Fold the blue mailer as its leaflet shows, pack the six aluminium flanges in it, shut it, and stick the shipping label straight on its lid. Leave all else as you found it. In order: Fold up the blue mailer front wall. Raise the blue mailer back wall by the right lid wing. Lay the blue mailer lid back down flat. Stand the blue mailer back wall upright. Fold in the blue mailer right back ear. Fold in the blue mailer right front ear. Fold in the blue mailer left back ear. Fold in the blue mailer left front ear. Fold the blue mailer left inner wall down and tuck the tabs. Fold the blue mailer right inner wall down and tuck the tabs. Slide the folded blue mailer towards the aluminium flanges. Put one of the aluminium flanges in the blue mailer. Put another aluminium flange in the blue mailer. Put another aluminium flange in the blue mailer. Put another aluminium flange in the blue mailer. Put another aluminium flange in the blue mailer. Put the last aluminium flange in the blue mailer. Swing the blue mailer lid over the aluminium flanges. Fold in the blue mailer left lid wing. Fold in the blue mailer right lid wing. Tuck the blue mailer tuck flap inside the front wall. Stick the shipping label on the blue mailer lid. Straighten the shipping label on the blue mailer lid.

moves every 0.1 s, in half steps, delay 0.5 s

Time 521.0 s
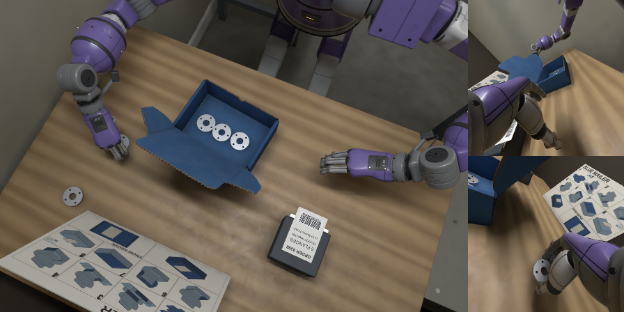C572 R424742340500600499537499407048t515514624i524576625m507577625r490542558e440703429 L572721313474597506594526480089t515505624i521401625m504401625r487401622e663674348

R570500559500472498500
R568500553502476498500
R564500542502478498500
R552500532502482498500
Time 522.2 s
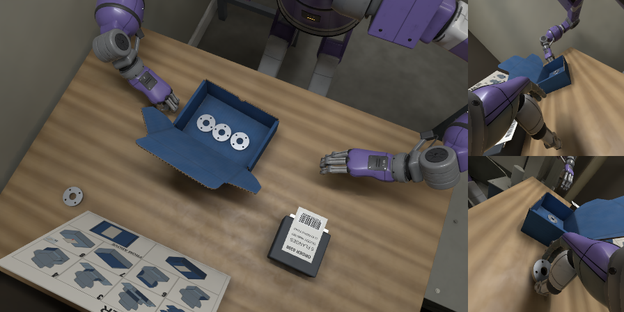C572 R453742370501600499579499439048t515514625i524576625m507577625r490542558e442696455 L572722313474597506594526480089t515505624i521401625m504401625r487401622e663674348

R502430500
R518426494
R534430488502500500500
R550454480
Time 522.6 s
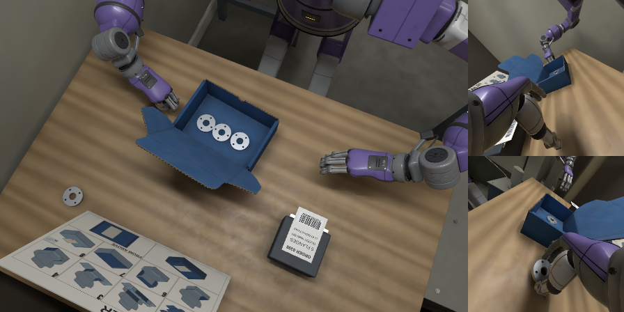C572 R453739370501600499579499439048t515514625i524576625m507577625r490542558e442696455 L572722313474597506594526480089t515505624i521401625m504401625r487401622e663674348

R560482474
R568496469e482480466
R574500461e490524450
R580500455
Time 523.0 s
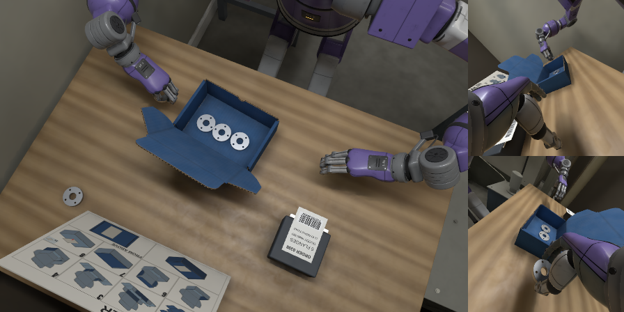C572 R457722369501600500579500439048t515514625i524576625m507577625r490542558e438688453 L572721313475597505594526480089t515505624i521401625m504401625r487401622e663674348

R590500451
R588500451
R576498455
R556498460
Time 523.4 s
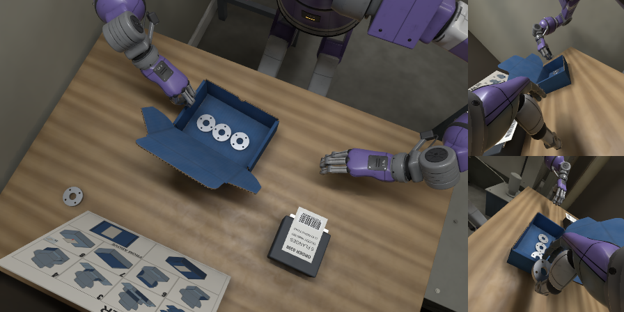C572 R469720364500600501579501439048t515514625i524576625m507577625r490542558e435683448 L572722313475597506594526480089t515505624i521401625m504401625r487401622e663674348

R538504468
R520534474
R510568482
R504574490
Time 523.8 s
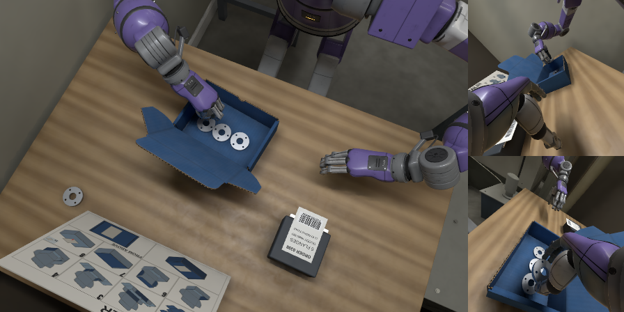C572 R487720354500600501579500439048t515514625i524576625m507577625r490542558e436697430 L572722313475597506594526480089t515505624i521401625m504401625r487401622e663674348

R502562496
R500548498
R500534500
R502518500
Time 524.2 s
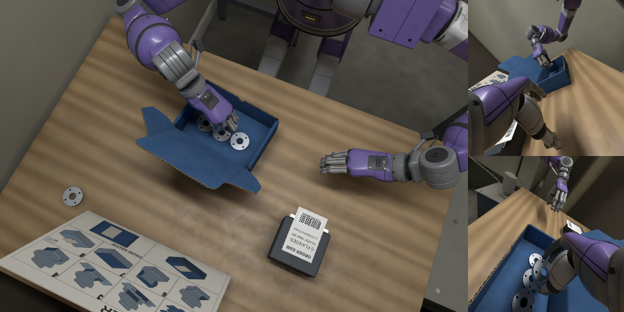C572 R494725347501600501579500439048t515514625i524576625m507577625r490542558e440704419 L572722313475597505594526480089t515505624i521401625m504401625r487401622e663674348

hold
R500500500
hold
hold
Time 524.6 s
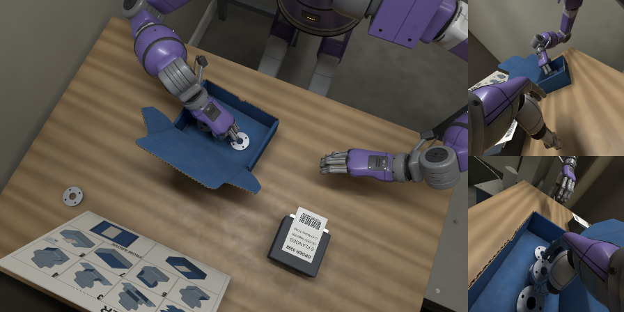C572 R495738346501600501579500439048t515514625i524576625m507577625r490542558e443709423 L572721313474597505594526480089t515505624i521401625m504401625r487401622e663674348

R500502500
R500506500
R500508498
R500508498
R500508500
R500500500
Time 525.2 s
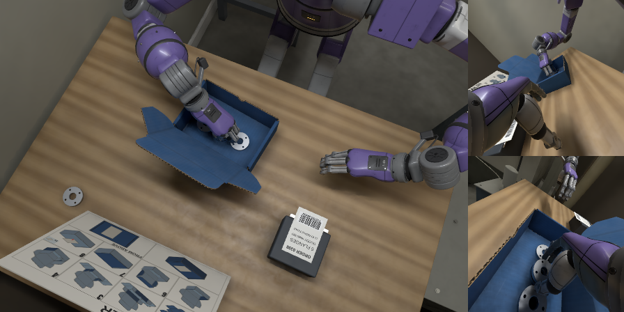C572 R495739346501600500579500439048t515514625i524576625m507577625r490542558e444710423 L572722313475597505594526480089t515505624i521401625m504401625r487401622e663674348

hold
R500500500
hold
hold
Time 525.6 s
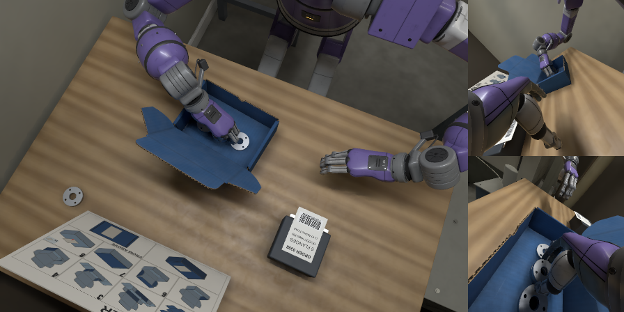C572 R495741346501600500579500439048t515514625i524576625m507577625r490542558e444710423 L572721313474597505594526480089t515505624i521401625m504401625r487401622e663674348

hold
Rt501506500i500498500m499497500
Rt500502500i500499500m500499500
Rt500499500i500501500m500501500
Ri500501500
Rt500498500i500502500m500502500
Rt500498500i500503500m500503500
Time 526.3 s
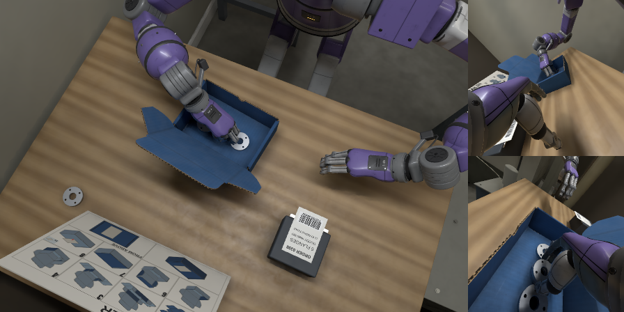C572 R495740346501600500579500439048t515514625i524577625m507577625r490542558e444710423 L572722313474597506594526480089t515505624i521401625m504401625r487401622e663674348

Rt500495500i500506500m500506500r500500501
Rt500496500i500506500r500499504
Rt500498500r500499505
Rr500499505
Rm500501500r500499504
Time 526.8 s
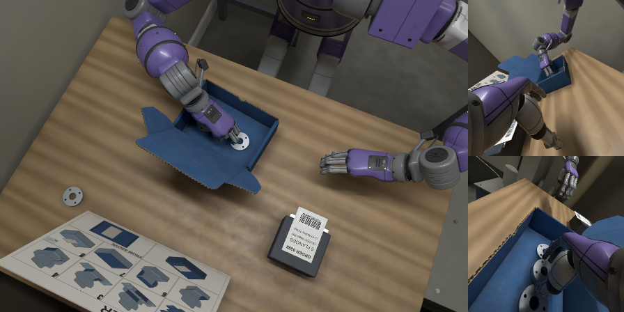C572 R495740346501600500579500439052t515512625i524578625m506579625r490542558e444710423 L572722313474597505594526480089t515505624i521401625m504401625r487401622e663674348

hold
hold
R500480500i500501500m500501500
R500458502t500499500
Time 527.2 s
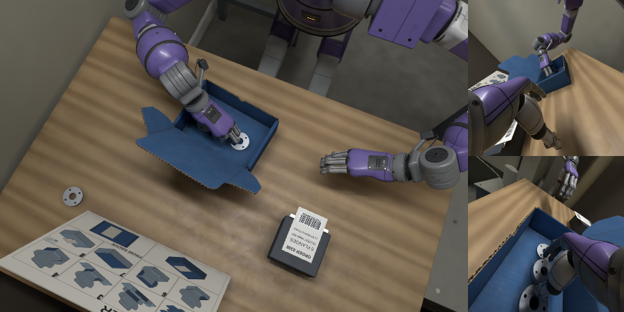C572 R495740346501600500579500439062t515508625i524585625m506585625r490541563e444710423 L572722313474597505594526480089t515505624i521401625m504401625r487401622e663674348

R496432504
R488418510
R470430520500502500500
R456456532500504500500
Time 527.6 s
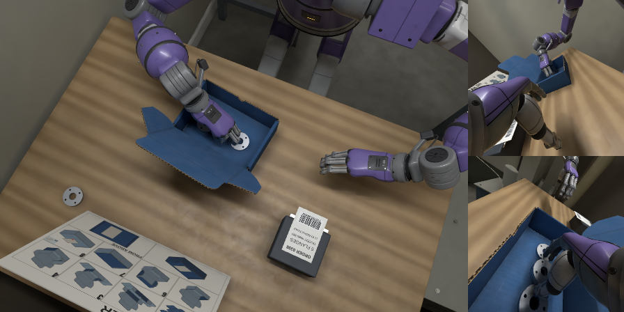C572 R495740346501600501579500439062t515508625i524585625m506585625r490540566e444710423 L572722313474597505594526480089t515505624i521401625m504401625r487401622e663674348

R440478542500508500500
R430492547500510500500
R432500545500508498500
R434502543500508500500
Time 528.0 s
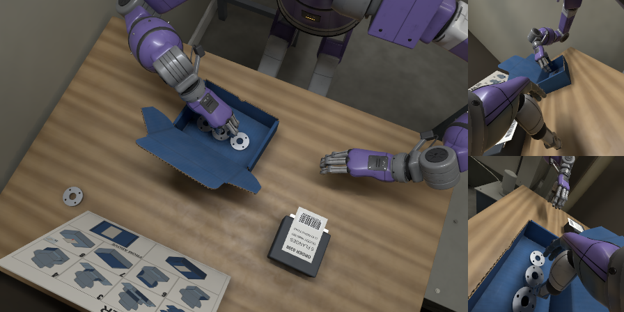C572 R493725347501600500579499439063t515508625i524586625m506586625r490540566e441705420 L572722313474597506594526480089t515505624i521401625m504401625r487401622e663674348

R438502540500508500500
R450500530e508472550
R458502524502504500500e520544530
R458504524502506500500
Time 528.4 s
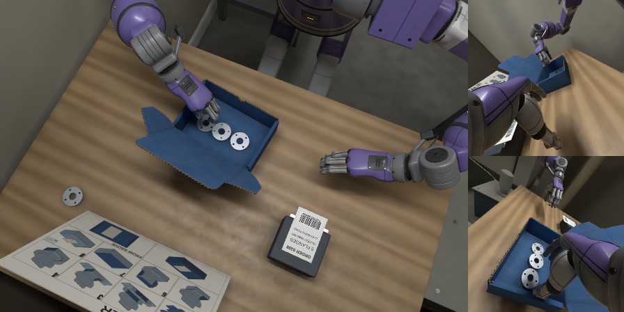C572 R478721358501600499575499434063t515507625i524586625m506586625r490540566e435690439 L572721313474596506594526480089t515505624i521401625m504401625r487401622e663674348

R460502524502506502500
R450500526500510502500
R438500528500514500500
R426502515502522500500
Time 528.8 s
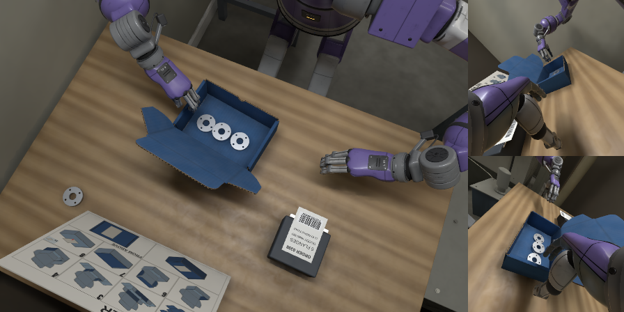C572 R468721363501600499572498431063t515507625i524586625m506586625r490540566e435679450 L572721313474596505594526480089t515505624i521401625m504401625r487401622e663674348

R422506497502528500500
R420510475502530500500
R420512459502530500500
R424512447500528502500
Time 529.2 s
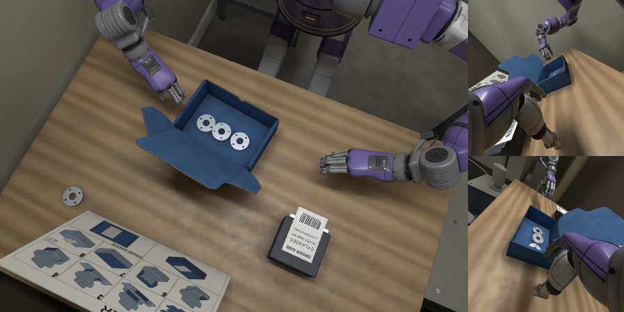C572 R456721369501600498567498425063t515507625i524586625m506586625r490540566e441692457 L572721313474597505594526480089t515505624i521401625m504401625r487401622e663674348

R434512445500524502500
R440510446500522502500
R440510442498524502500e486504450
R440510436498526502500
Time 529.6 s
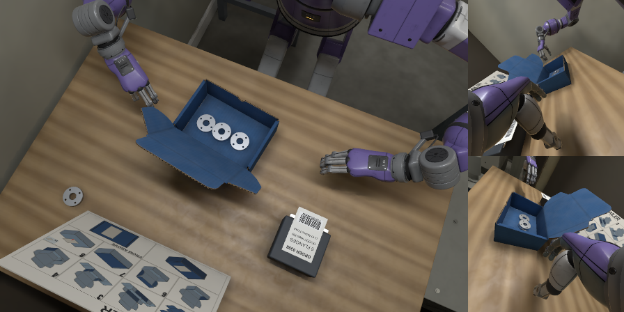C572 R439723365502600500549499413063t515507625i524586625m506586625r490540566e440690455 L572721313474597505594526480089t515505624i521401625m504401625r487401622e663674348

R445512430498526500500
R447512426500528500500
R451512426500530502500
R459512430500532502500
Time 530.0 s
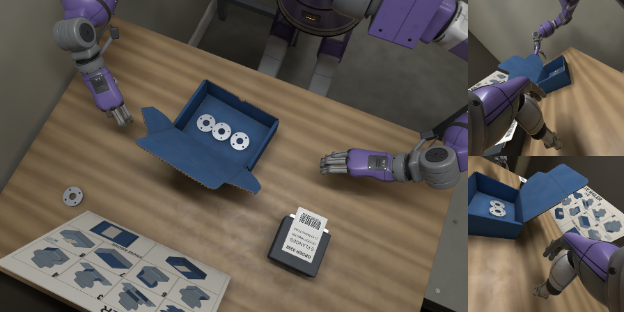C572 R427725356501600500536500407063t515507625i524586625m506586625r490540566e435682449 L572721313475597505594526480089t515505624i521401625m504401625r487401622e663674348

R465512434500532502500
R465510432498532502500
R467508430498532502500
R469510430500532502500
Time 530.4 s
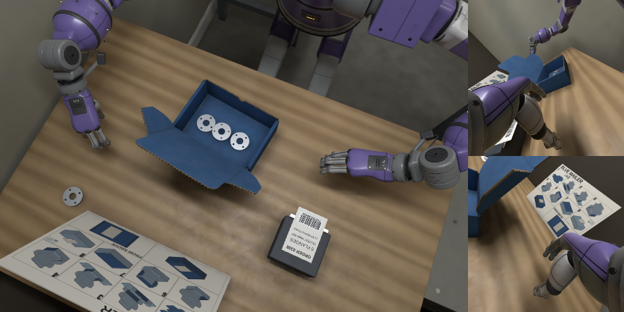C572 R415727341502600499516499401063t515507625i524586625m506586625r490540566e435691434 L572722314475597505594526480089t515505624i521401625m504401625r487401622e663674348

R473510430500532502500
R475510432500532502500
R476512436500532502500
R476514442500532502500
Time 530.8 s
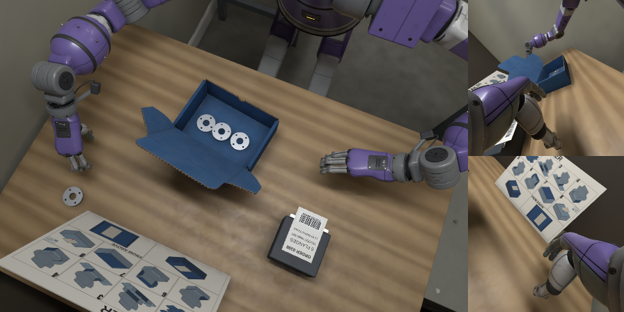C572 R406729327501600499493499400063t515507625i524586625m506586625r490540566e436695418 L572722313475597505594526480089t515505624i521401625m504401625r487401622e663674348

R478520448500528502500
R482528458498518504500
R488536468498510504500
R492538478
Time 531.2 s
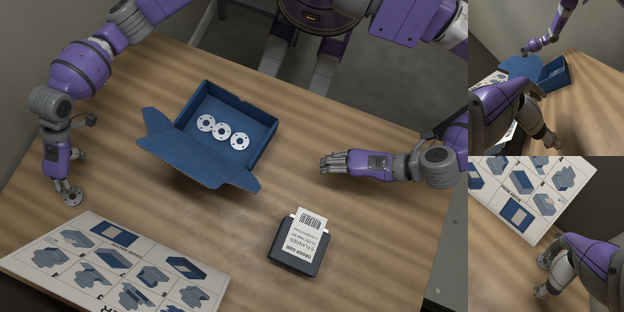C572 R400732313501600500470500405063t515507625i524586625m506586625r490540566e439695402 L572722313475597505594526480089t515505624i521401625m504401625r487401622e663674348

R494528486
R496516494
R500502498
hold
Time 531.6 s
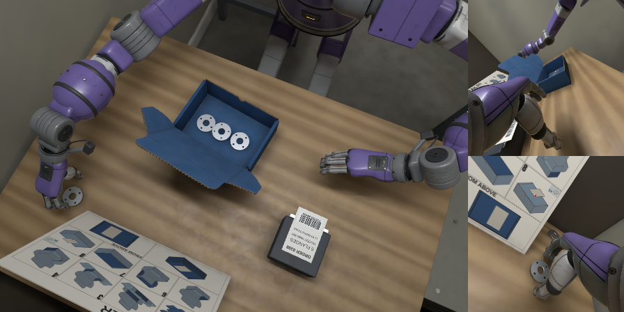C572 R396737303501600499454500411063t515507625i524586625m506586625r490540566e444692389 L572722313475597505594526480089t515505624i521401625m504401625r487401622e663674348

hold
R498504498t500501500i500498500m500499500
R498506498502500500500t501506500i499496500m500497500r500500499
R498506496t501500500i500499500m500499500r500500501
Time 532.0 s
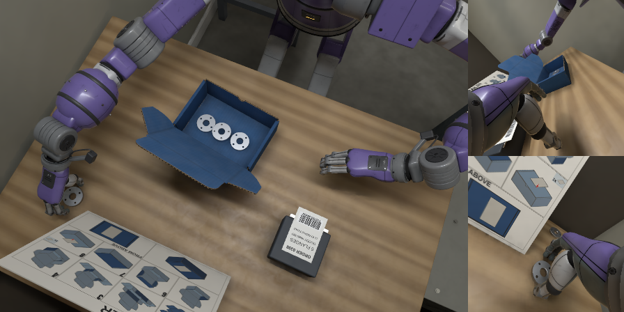C572 R394742301500600499453499412063t515507625i524586625m506586625r490540566e447691384 L572722313475597505594526480089t515505624i521401625m504401625r487401622e663674348

R500506496t500508499i500495500m500496499r500500499
R500504498t499500500i500501500m500499500r500500501
Ri500501500
Rt500497500i500502500
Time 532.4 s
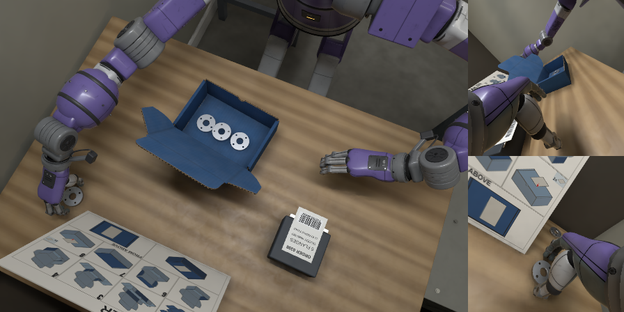C572 R394743301500600499453499412062t515508625i524585625m506586625r490540566e447692384 L572722313474597505594526480089t515505624i521401625m504401625r487401622e663674348

hold
hold
R500504500
R500508500
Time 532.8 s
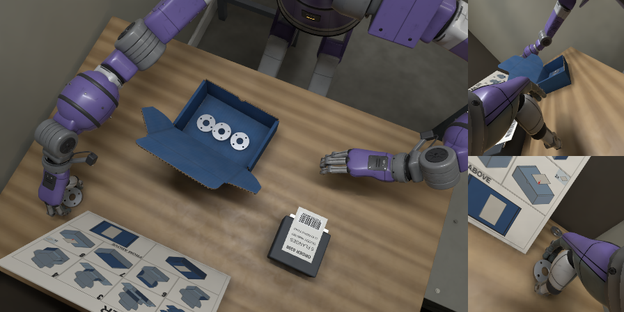C572 R394744300500600500453500412055t515513624i524582625m506583625r490540566e448690382 L572722313474597506594526480089t515505624i521401625m504401625r487401622e663674348

R500512500
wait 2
Rt500501500
R500514502m500501500
Rt500502501m500501501
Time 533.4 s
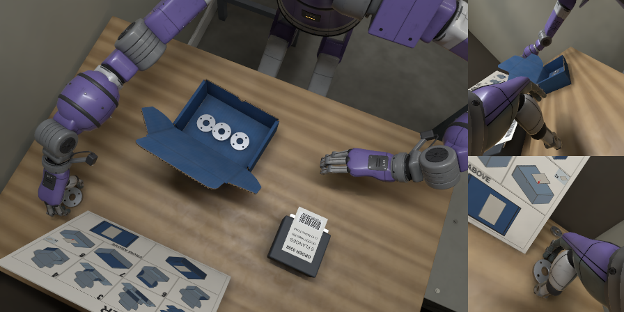C572 R394744300500600499453499412058t515510624i524583625m506583625r490540566e448690381 L572721314474597505594526480089t515505624i521401625m504401625r487401622e663674348

Rm500502501
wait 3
Rt500505500i500494500m500495500
R500514500t500510499i500488500m500489500
Ri500488500m500488500
R500512502t500511500i500495500m500490500
R502512502t500502500i499500500m500499500
Rt501509499i499498499m500497498r500500498
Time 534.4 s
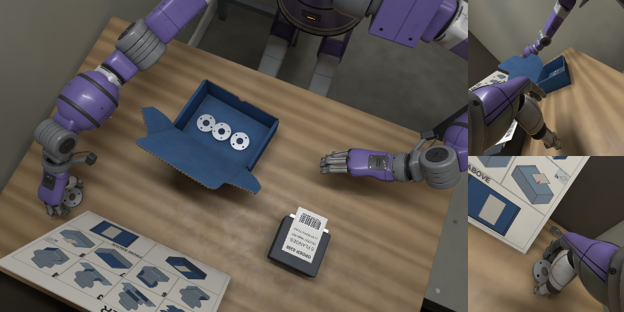C572 R394743300500600500453500412058t515510625i524583625m506583625r490540566e449690381 L572721314474597505594526480089t515505624i521401625m504401625r487401622e663674348

Rt501515498i499494499m500494498r500500497
Rt501517498i500492499m500492498
R500512500t501517498i500491499m500491498r500500497
Rr500500497
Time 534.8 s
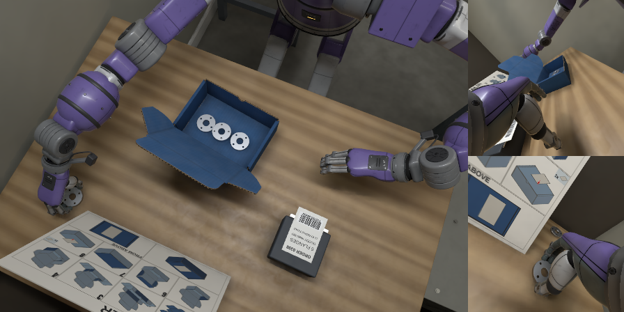C572 R394743300500600499453499412047t515512625i524573625m506575626r490540566e448690381 L572721314474597505594526480089t515505624i521401625m504401625r487401622e663674348

Rt502518498
Rr500500497
hold
Rr500501497
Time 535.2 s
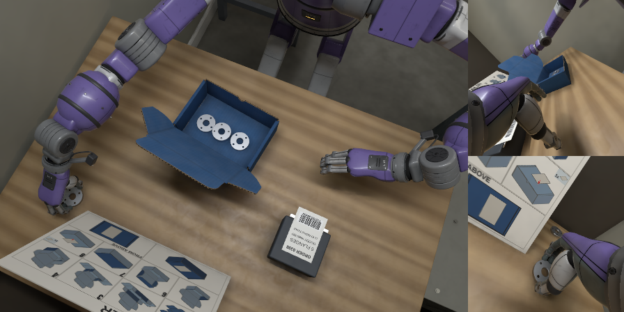C572 R394744300500600500453500412046t515513624i524573625m506576625r490540564e448690381 L572721314474597505594526480089t515505624i521401625m504401625r487401622e663674348

hold
R502506502t501515498i499494499m500493498r500501498
R502496506t501513499i499495499m500494499r500501498
R508490522t502511499i499496499m500495499
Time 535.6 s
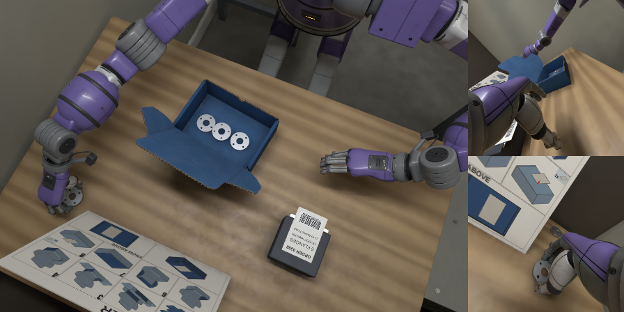C572 R394744300500600500453500412046t515513624i524572625m507575625r490540560e449690381 L572721314474597505594526480089t515505624i521401625m504401625r487401622e663674348

R520488546t501510499r500501499
R530494564t501509499r500501500
R533496570500494498500i499496499m499496499
R535496566500484498500t500508499r500500501
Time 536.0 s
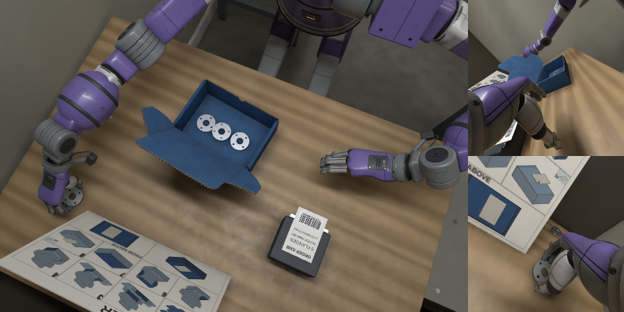C572 R394744300500600500453500412046t515513624i524573625m507575625r490541557e448690381 L572722313474597506594526480089t515505624i521401625m504401625r487401622e663674348

R536498562500474498500i500497500
R536500556500470498500m500496499r500500501
R536500554500468498500r500500501
R536498552500468498500
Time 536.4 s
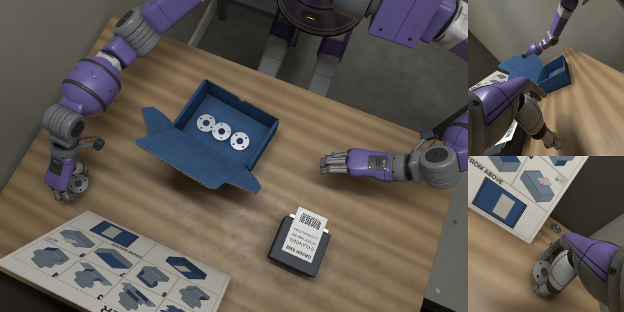C572 R400742313499600500454499411046t515513624i524573625m506575625r490543556e442700401 L572721314474597505594526480089t515505624i521401625m504401625r487401622e663674348

R536498550500466498500r500499501
R534498546500466498500
R536498544500468498500
R536500542500468498500
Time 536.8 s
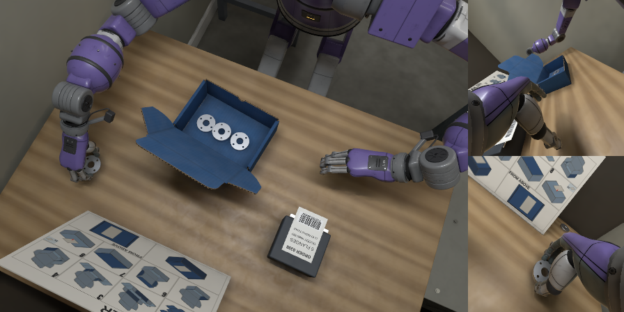C572 R406741323499600499470499405047t515513624i524573625m506575625r490543557e440701414 L572721313474597506594526480089t515505624i521401625m504401625r487401622e663674348

R536500540500468498500
R536500542500466498500
R538498542500466500500
R540500540500468500500e494476534
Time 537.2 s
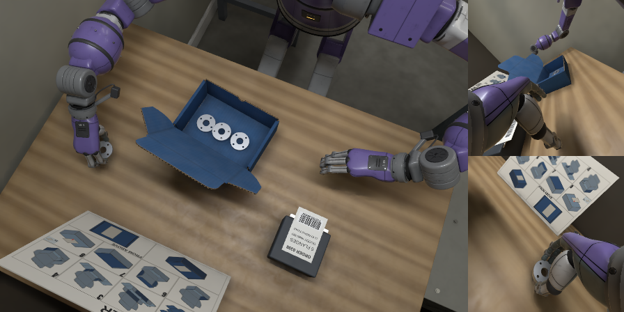C572 R415741335500600499497499400047t515513624i524573626m506575625r490542558e438699429 L572722313474597506594526480089t515505624i521401625m504401625r487401622e663674348

R540500540502468498500t499507499r500500501
R542502542502468498500
R542500544500468498500
R546502546500468498500
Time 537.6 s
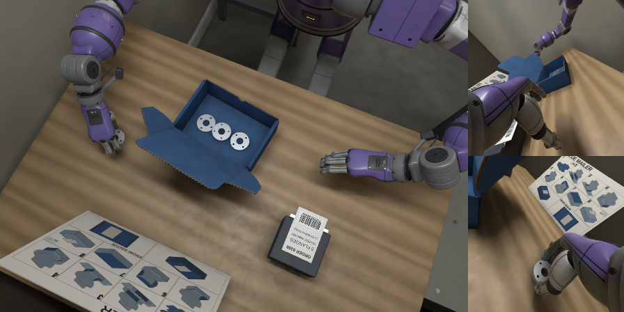C572 R422741343500600499518499402047t515513624i524573626m506575625r490542558e437696436 L572722313474597506594526480089t515505624i521401625m504401625r487401622e663674348

R548500544500468500500
R550498542500468500500
R552498540500468498500
R554498540502468498500
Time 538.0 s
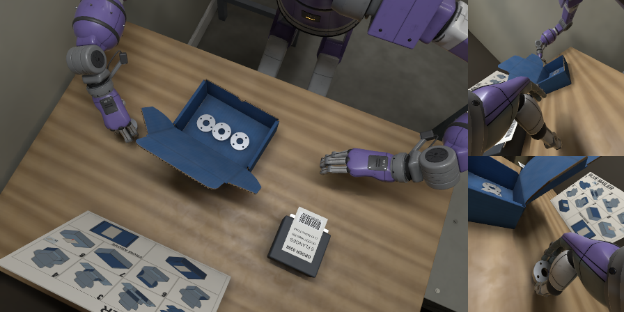C572 R431741352500600499540499409047t515513624i524573625m506575625r490542559e436691443 L572721313474597505594526480089t515505624i521401625m504401625r487401622e663674348

R552498540502470500500
R546498536500474500500
R538498528500480498500
R526500520500486498500
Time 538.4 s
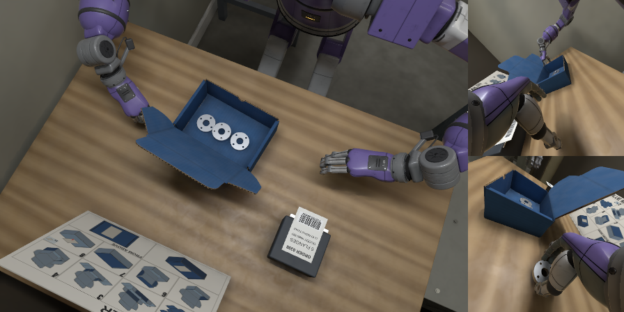C572 R441741361500600499561499421047t514512624i524573625m506575625r490542559e436685450 L572721313474597506594526480089t515505624i521401625m504401625r487401622e663674348

R514500512502492500500e502498506
R506500506
hold
Rt501507500i499497499
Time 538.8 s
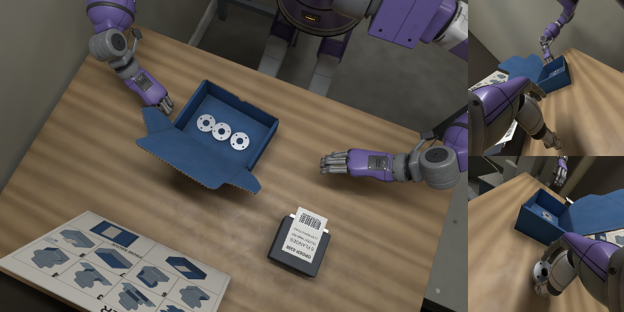C572 R451741369501600499576499435047t514512624i524573625m506575625r490542559e437681454 L572722313474597506594526480089t515505624i521401625m504401625r487401622e663674348

hold
R500488500
R500468500
R502444500
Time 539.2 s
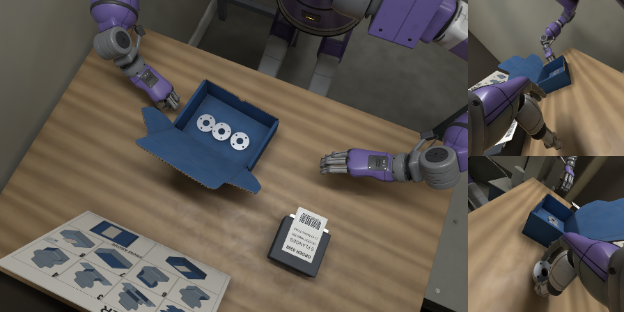C572 R454741371501600500579499439047t514512624i524573625m506575625r490542559e437682455 L572721313474597506594526480089t515505624i521401625m504401625r487401622e663674348

R504424498
R516424492
R534436484
R552458472
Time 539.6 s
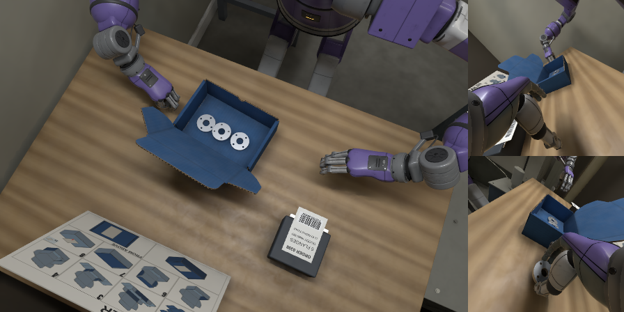C572 R454739371501600500579499439047t515512624i524573625m506575625r490542559e437682456 L572722313474597506594526480089t515505624i521401625m504401625r487401622e663674348

R566478461
R578492453e477356428
R588498449
R596502449
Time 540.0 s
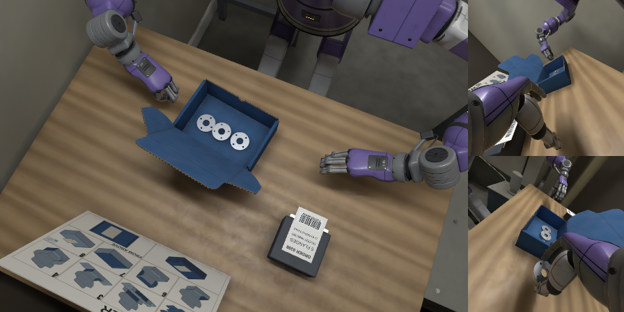C572 R457724370501600500579499439047t515512624i524573625m506575625r490542559e437680456 L572721313474597505594526480089t515505624i521401625m504401625r487401622e663674348

R598500447
R588502451
R568500457
R544516464
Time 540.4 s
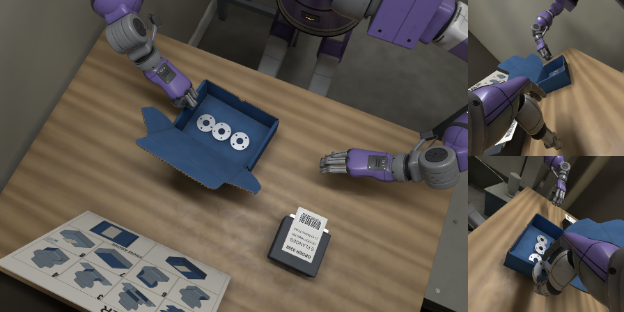C572 R471720362500600501579500439047t515512624i524573625m506575625r490542559e432658445 L571722314475597506594526480089t515505624i521401625m504401625r487401622e663674348

R522542470
R508558480
R502564492
R500552498
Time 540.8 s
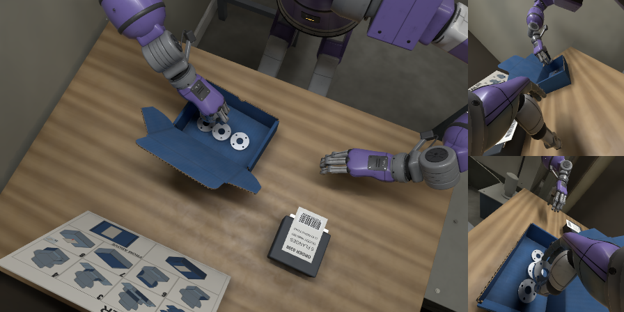C572 R491720351500600501579501439047t515512624i524573625m506575625r490542559e435636420 L572722313475597506594526480089t515505624i521401625m504401625r487401622e663675348

R500542500t499507500m501496499
R500526500e506500474
R500510500
hold
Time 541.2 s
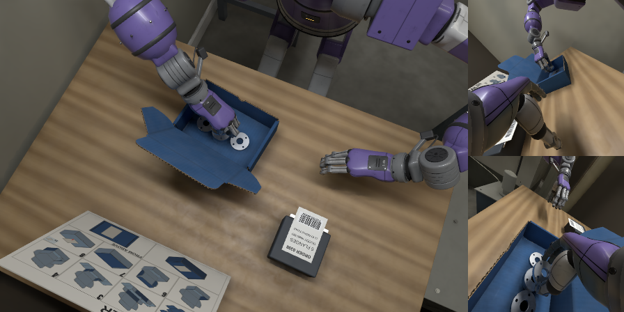C572 R495729346501600501579500439047t515512624i523573625m506575625r490542559e439634405 L572722313475597505594526480089t515505624i521401625m504401625r487401622e663675348

hold
hold
hold
R500500500
